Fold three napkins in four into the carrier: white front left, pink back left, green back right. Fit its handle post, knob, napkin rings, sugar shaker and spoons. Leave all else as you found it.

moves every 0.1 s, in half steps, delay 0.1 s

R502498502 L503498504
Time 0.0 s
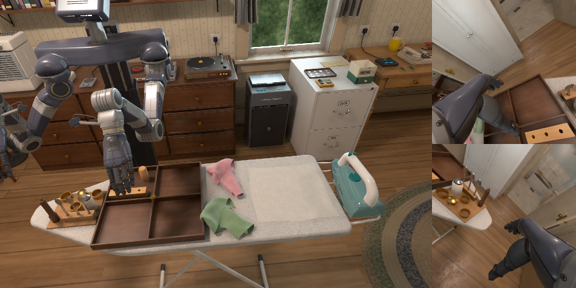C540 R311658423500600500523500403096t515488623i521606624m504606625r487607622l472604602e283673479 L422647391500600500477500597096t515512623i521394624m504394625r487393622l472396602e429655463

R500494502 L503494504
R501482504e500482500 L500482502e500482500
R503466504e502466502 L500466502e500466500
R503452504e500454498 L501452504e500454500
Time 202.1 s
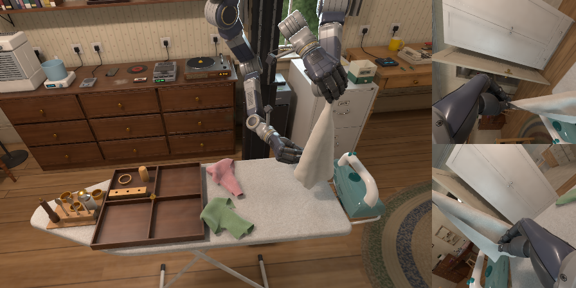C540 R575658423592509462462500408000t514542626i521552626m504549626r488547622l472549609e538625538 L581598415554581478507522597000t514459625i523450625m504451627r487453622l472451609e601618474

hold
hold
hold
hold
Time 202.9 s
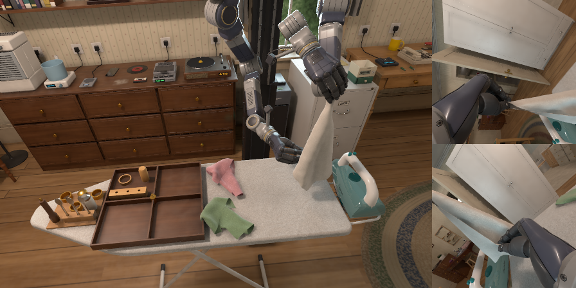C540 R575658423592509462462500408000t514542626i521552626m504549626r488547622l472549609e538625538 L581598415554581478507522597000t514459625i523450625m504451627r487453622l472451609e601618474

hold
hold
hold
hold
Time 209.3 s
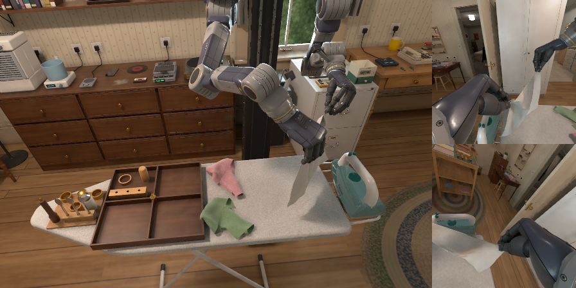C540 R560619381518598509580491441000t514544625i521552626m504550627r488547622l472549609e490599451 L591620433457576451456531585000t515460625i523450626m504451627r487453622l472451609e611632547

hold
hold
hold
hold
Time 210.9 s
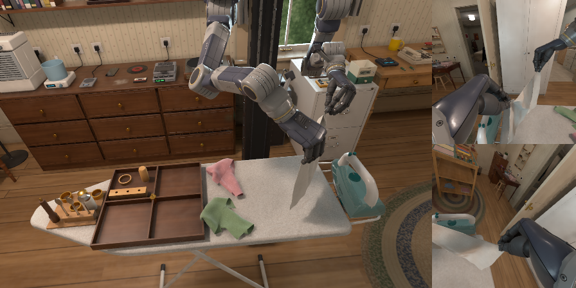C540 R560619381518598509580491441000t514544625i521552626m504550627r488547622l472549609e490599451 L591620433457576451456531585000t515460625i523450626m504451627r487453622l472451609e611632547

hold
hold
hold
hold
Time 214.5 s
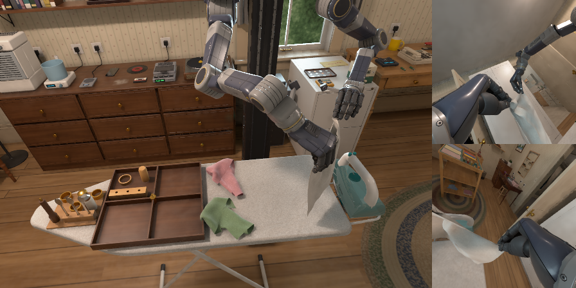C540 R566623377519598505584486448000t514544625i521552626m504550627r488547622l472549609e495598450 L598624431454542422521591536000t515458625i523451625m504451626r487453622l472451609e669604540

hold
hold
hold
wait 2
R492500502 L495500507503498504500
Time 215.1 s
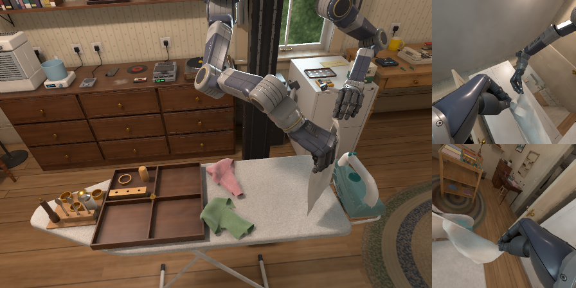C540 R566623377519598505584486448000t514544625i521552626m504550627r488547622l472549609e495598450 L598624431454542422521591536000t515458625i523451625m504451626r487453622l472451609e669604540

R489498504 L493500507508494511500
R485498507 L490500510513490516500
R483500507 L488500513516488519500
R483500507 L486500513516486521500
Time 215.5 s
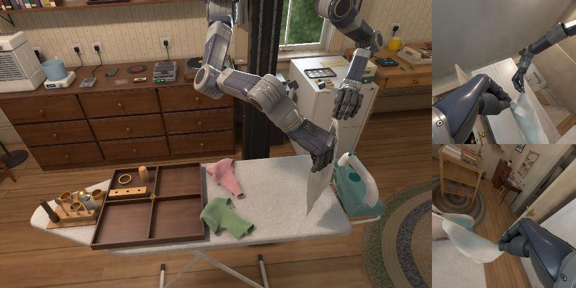C540 R565623377519598505584486448000t514544625i521552626m504550627r488547622l472549609e494599450 L597624431454543422513590542000t515458625i523451625m504451626r487453622l472451609e666607543

R483498507 L486500513517486523500
R483498507 L486500511517486523500
R483500505 L486500511516486521500
R483500505 L486500511516486521500e441524534
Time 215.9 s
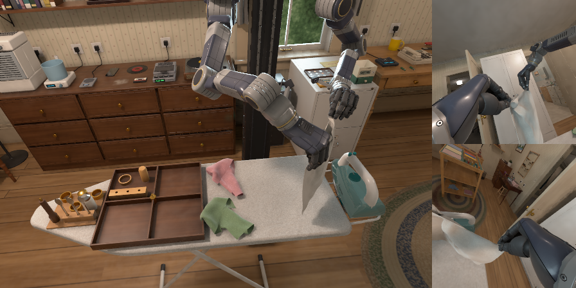C540 R562623379519598505584486448000t514544625i521552626m504550627r488547622l472549609e492600452 L594624433455544422492585553000t515458625i523451625m504451626r487453622l472451609e655614552

R483500507 L486500511517488523500e437522533
R483500507e484500503 L486500511517488523500e426522537
R483500507 L488498511517486523500e416520537
R483496507 L488498511518486521500
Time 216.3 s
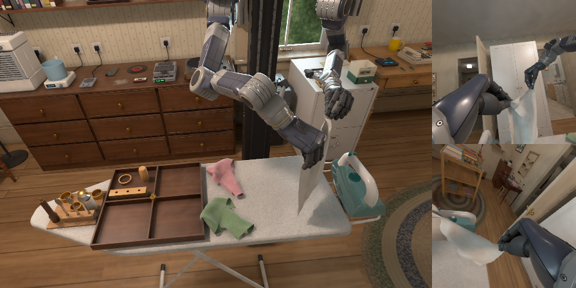C540 R560624380519598505584486448000t514544625i521552626m504550627r488547622l472549609e490601453 L592624434456546423472575560000t515457625i523451625m504451627r487453622l472451609e640619560

R483498507 L486498511516488521500
R483500507 L486496511514488522500e400502528
R485500507 L487496509514488522500e414498521
R487500507 L489494508514488522500e455498509
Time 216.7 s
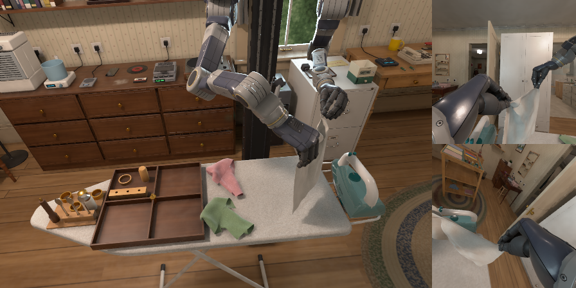C540 R557623382519598505584486448000t514544625i521552626m504550627r488547622l472549609e488602454 L589625436456548424454560565000t515457625i523451625m504451627r487453622l472451609e619621567

R487500507 L488496511514486522500
R487498507 L488500513516486521500
R487498507 L488498511516486521500
R485498509 L488498511516486521500
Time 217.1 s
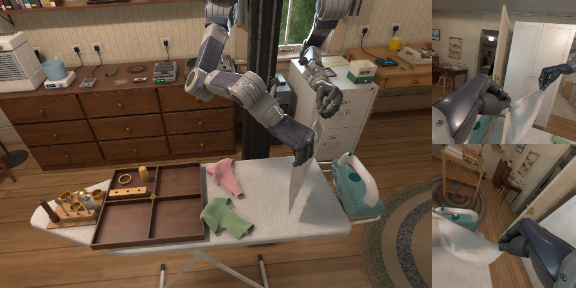C540 R554623383519598505584486448000t514544625i521552626m504550627r488547622l472549609e486603455 L587624437456549425438544565000t515457625i523451625m504451627r487453622l472451609e614621568

R485498509 L488498511514484522500
R485498507 L486498511514484522500
R485500507 L488498511516486521500
R485500509 L488498511516486521500
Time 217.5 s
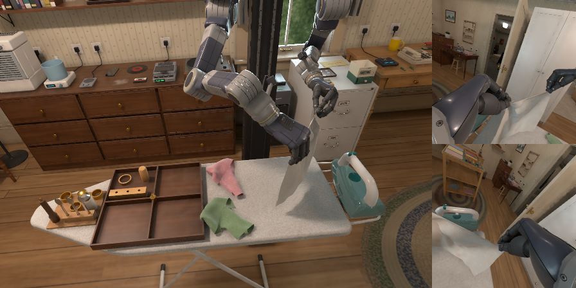C540 R552623385519598505584486448000t514544625i521552626m504550627r488547622l472549609e485604457 L584624439457550425424525560000t515457625i523451625m504451627r487453622l472451609e613623565

R487498509 L488498511516484521500
R487498507 L490496510516484521500
R485498507 L490496510514486522500
R485498509 L488498511514486522500
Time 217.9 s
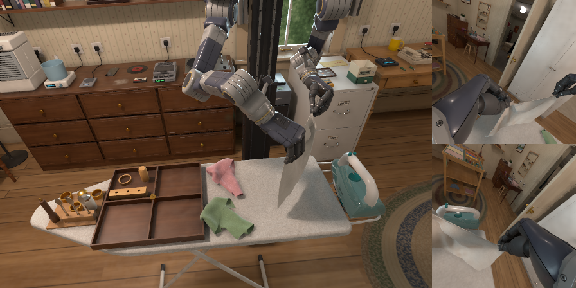C540 R549623386519598505584486448000t514544625i521552626m504550627r488547622l472549609e483606458 L581624440457552426415504552000t515457625i523450625m504451627r487453622l472451609e612627559

R487498509 L488498511516484521500
R487498509 L490498510516484521500
R487500507 L489498508514484522500
R487500509 L489496508514484522500
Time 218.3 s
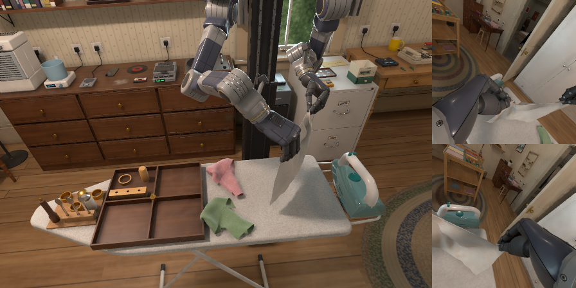C540 R547623387519598505584486448000t514544625i521552626m504550627r488547622l472549609e482607460 L579624442457554427410484541000t515457625i523450626m504451627r487453622l472451609e610631550

R487498509 L490496510516484521500
R487498509 L490498510516484521500
R487498509 L492500510516484519500
R487498509 L492500510516484519500
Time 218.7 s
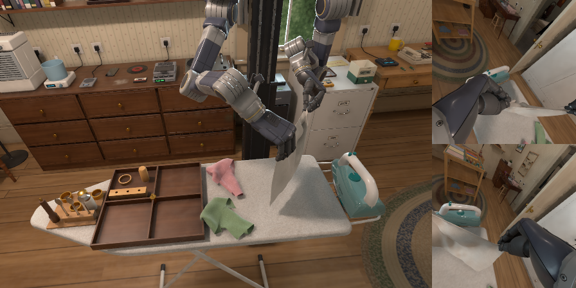C540 R544623389519598505584486448000t514544625i521552626m504550627r488547622l472549609e480608461 L576624443458554428410465526000t515457625i523450626m504451627r487453622l472451609e612635534

R488500511 L490500510516482519500
R488500511 L492500510516482519500
R487498509 L492498510514484522500e492494449
R491498508 L491496508512488518500e473500485
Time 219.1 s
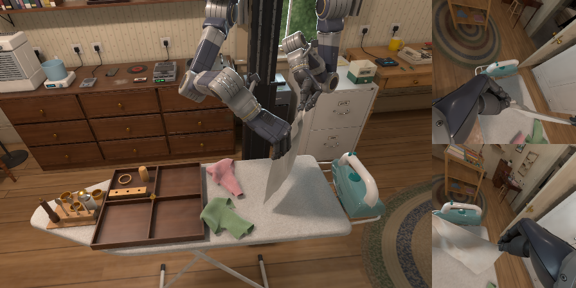C540 R541623390519598505584486448000t514544625i521552626m504550627r488547622l472549609e479609463 L574624444459556428414450509000t515457625i523450625m504451627r487453622l472451609e617636514

R494498509 L493496507509492513500e465502507
R495498507 L497498507507494507500e467502517
R495498505 L497498507505494507500e467502519
R497500505 L499500504506492509500e467502519
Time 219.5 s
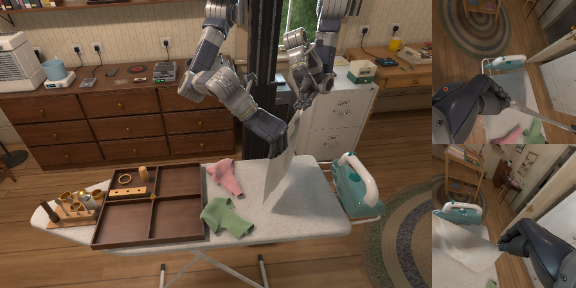C540 R540623391519598505584486448000t514544625i521552626m504550627r488547622l472549609e478609464 L572624445459557429419441499000t515457625i523450626m504452626r487453622l472451609e610636513

R497500505 L499500504506492509500e465500519
R497498505 L497498505506492509500e461498520
R495498507 L497498507506492509500e457496521
R495498507 L497500507508492509500e455494521
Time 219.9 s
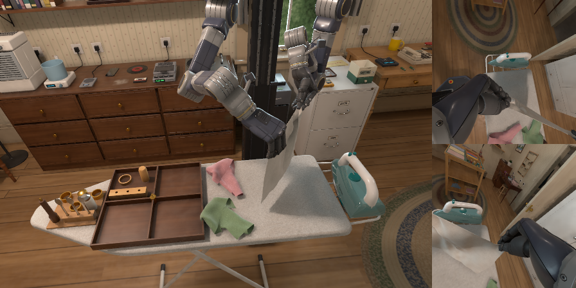C540 R539623392519598505584486448000t514544625i521552626m504550627r488547622l472549609e478610464 L571624446459558429424435492000t515457625i523450626m504452626r487453622l472451609e602636517

R495498507 L495500507509488513500e447490523
R493500507 L491500508512484518500e434484525
R489500508 L492500510514482520500e423478525
R490498510 L492498510516482519500e423472523
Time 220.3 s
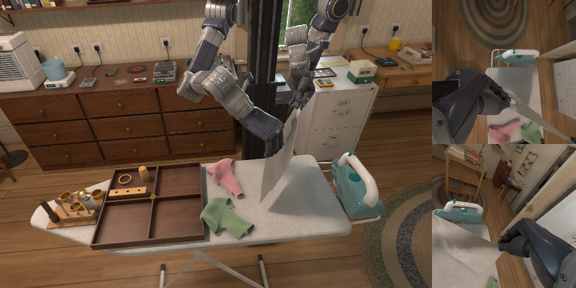C540 R537623393520598505584486448000t514544625i521552626m504550627r488547622l472549609e477610465 L569624447459558430432429481000t515457625i523450626m504452626r487453622l472451609e591634523

R490498510 L490498510516482519500e428470518
R489498508 L490500510514480520500e434468515
R491498508 L492500510514480520500e438466514
R492498510 L492498510514480520500e443464509
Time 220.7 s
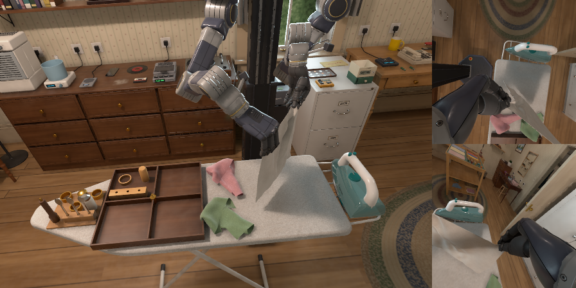C540 R534623394520598505584486448000t514544625i521552626m504550627r488547622l472549609e476611467 L567624448460560431447423464000t515457625i523450626m504452626r487453622l472451609e575627527

R492498510 L492498510514480520500e446462507
R492498510 L490500510514482520500e448460506
R492498510 L491498508514482520500e448456506
R490498510 L491498508514480520500e448450504
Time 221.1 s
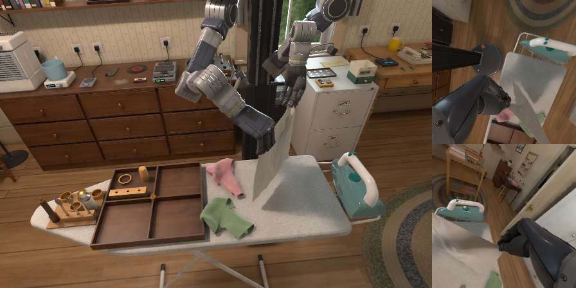C540 R532623396520598505584486448000t514544625i521552626m504550627r488547622l472549609e475612468 L564624450460562432466421449000t515457625i523450626m504452626r487453622l472451609e563619529

R489498508 L492498510514480520500e450448504
R491498508 L492498510514480520500e451446501
R492498510 L491498508514480520500e455442499
R492498510 L491500508514482520500e456440496
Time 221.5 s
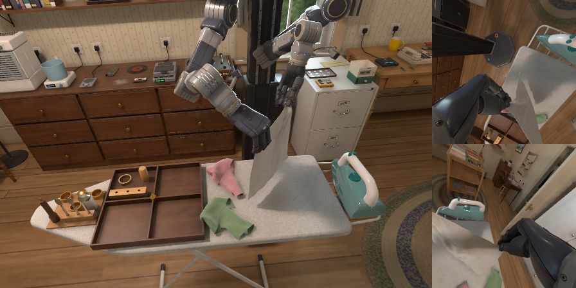C540 R529623397520598505584486448000t514544625i521552626m504550627r488547622l472549609e474612470 L562624451461563433487424436000t515457625i523450626m504452626r487453622l472451609e552608531

R492498510 L494500509512484518500e464444495
R495498507 L495498507509486513500e475456495
R499498504 L497498505505492507500
L501500504503496504500
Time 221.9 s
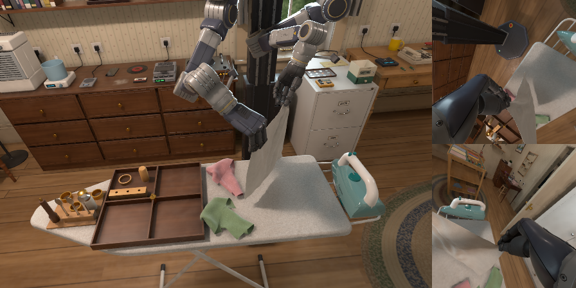C540 R527623398520598505584486448000t514544625i521552626m504550627r488547622l472549609e473613471 L560624453461564434505429429000t515457625i523450626m504452626r487453622l472451609e544596530

hold
hold
hold
hold
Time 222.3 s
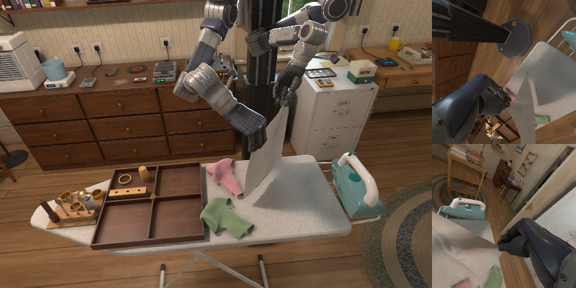C540 R527623398520598505584486448000t514544625i521552626m504550627r488547622l472549609e473613471 L560624453461564434507431428000t515457625i523450626m504452626r487453622l472451609e544595530

hold
hold
hold
hold
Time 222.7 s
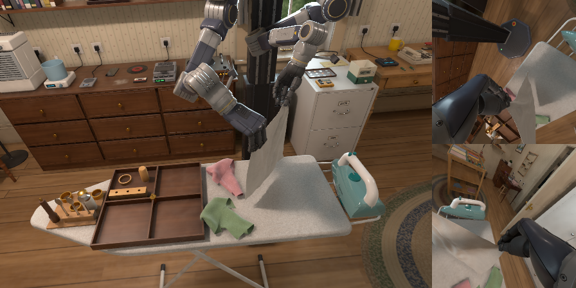C540 R527623398520598505584486448000t514544625i521552626m504550627r488547622l472549609e473613471 L560624453461564434507430428000t515457625i523450626m504452626r487453622l472451609e544595530

R503500504
hold
R503498504
hold
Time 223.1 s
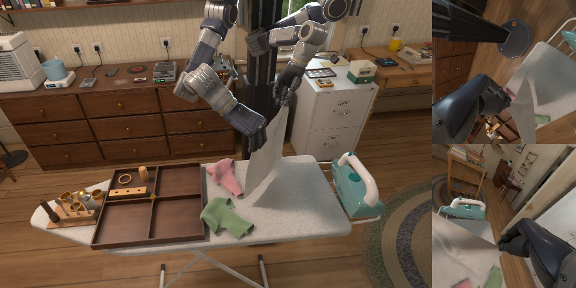C540 R527623399520598505584486448000t514544625i521552626m504550627r488547622l472549609e473613471 L560624453461564434507430428000t515457625i523450626m504452626r487453622l472451609e544595530

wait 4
R503508504 L502508502e496492501
R503518504 L502518502e495486505
R504528501 L502528502502502500500e493482504
R506532499500500502500 L504536501e492480502
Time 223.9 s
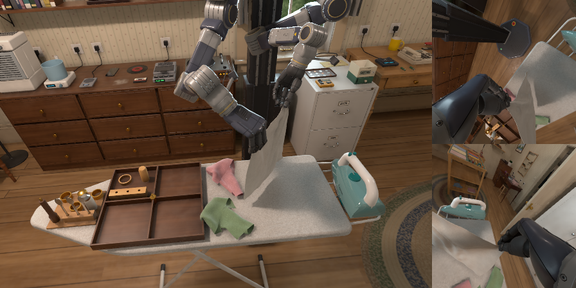C540 R527625399520598505584486448000t514544625i521552626m504550627r488547622l472549609e473614472 L560626453461564434507430428000t515457625i523450626m504452626r487453622l472451609e543594531

R513528495501500504500 L508534500502500500500e493486497
R518520490503500505500 L510528498e493488493
R526516487504500507500 L517522493e490482482
R533512483504500507500 L526516489e488478468
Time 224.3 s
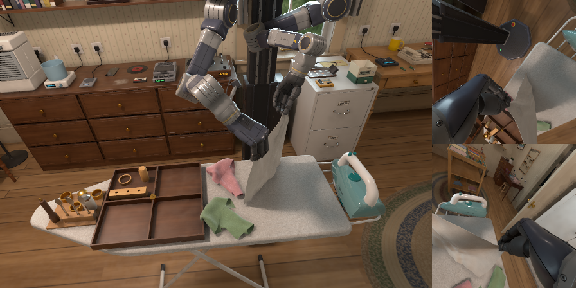C540 R529632397517598506584488448000t514544625i521552626m504550627r488547622l472549609e475615472 L561633452461565435506431427000t515457625i523450626m504452626r487453622l472451609e542590531

R537512482504500507500 L534514485e488476458
R535514483504500507500 L535514483e490478451
R532516486501500506500 L533516483e497492454
R530518488499500504500 L532520486
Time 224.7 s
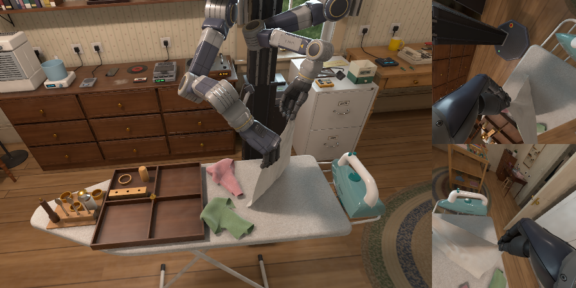C540 R536635393512599509585495447000t514544625i521552626m504550627r488547622l472549609e478612466 L567637448461565435506432427000t515457625i523450626m504452626r487453622l472451609e539585522

R528520488497500505500 L530520486
R526522489497500507500 L528522488
R526524489497500507500 L526524489
R526522489497500505500 L526524487
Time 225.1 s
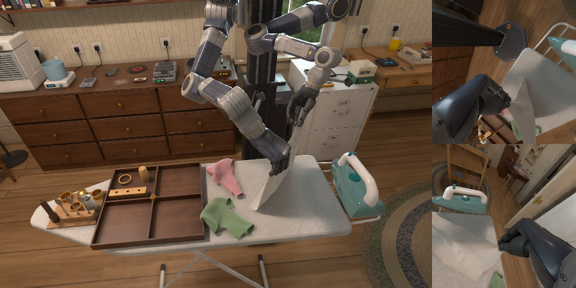C540 R542640390508599509585498448000t514544625i521552626m504550627r488547622l472549609e482611463 L573642445461565435506432427000t515457625i523450626m504452626r487453622l472451609e541588514

R524522489497500505500 L526524489
R524524489 L526524489
R524524489498500502500 L526524489
R525522491496500501500 L524526489
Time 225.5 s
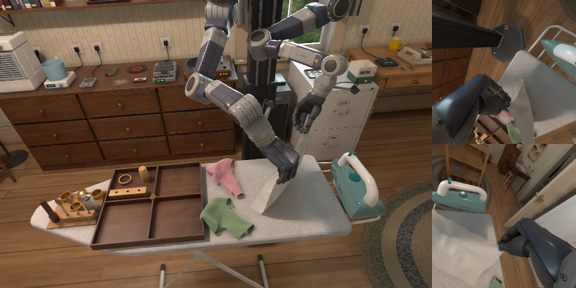C540 R547646387504600507585500448000t514544625i521552626m504550627r488547622l472549609e486610461 L579648441461565435506432427000t515457625i523450626m504452626r487453622l472451609e543591508

R525522491496500501500 L524526489
R525526491 L524524489
R524524489498500502500 L524524489
R522524489496502503500 L524526489
